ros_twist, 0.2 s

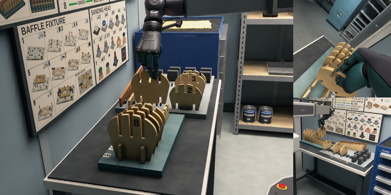R 763 214 220, 0 -1 -100, 6 100 -1, 4, tips 15 38 121, 23 58 122, 6 56 123, -8 28 64, -17 31 57. Base. Camera 625 1204 518, 16 -92 -36, -99 -15 -4

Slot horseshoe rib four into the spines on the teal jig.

twist: {linear: {x: -0.005, y: 0.121, z: -0.029}, angular: {x: -0.01, y: -0.03, z: 0.04}}
gripper: {position: 0.000}
thumb: {thumb_x: 0.000, thumb_y: 0.000, thumb_z: 0.000}
index: {index_x: 0.000, index_y: 0.000, index_z: 0.000}
middle: {middle_x: 0.000, middle_y: 0.000, middle_z: 0.000}
ring: {ring_x: 0.000, ring_y: 0.000, ring_z: 0.000}
little: {little_x: 0.000, little_y: 0.000, little_z: 0.000}
cmd_vel: {linear: {x: 0.000, y: 0.000}, angular: {z: 0.00}}
